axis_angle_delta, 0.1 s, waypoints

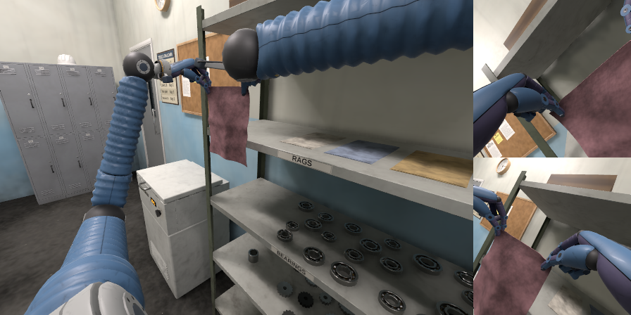R 483 562 1536, 44 62 -66, 67 27 69, 0, tips 18 42 144, 16 53 142, 6 36 68, -9 36 58. L 485 771 1541, 76 0 -64, -64 0 -76, 0, tips 16 -34 144, 15 -48 143, 6 -37 75, -9 -36 57. Camera 54 82 1553, 60 73 -33, 77 -64 0

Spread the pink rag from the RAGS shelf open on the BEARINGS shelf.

right position: 0.0 0.0 0.0; rotation: -0.30 -0.01 -0.95 0.1; gripper: 0.0; thumb: 0.1 2.9 -0.7; index: 0.4 -2.7 -1.5; middle: 0.1 0.0 -0.2; ring: 0.0 0.0 0.0
left position: 0.1 0.0 -0.1; rotation: 0.55 -0.56 0.62 0.2; thumb: 0.1 -3.3 -0.6; index: 0.6 3.1 -1.8; middle: 0.0 0.0 -0.3; ring: 0.0 0.0 0.0
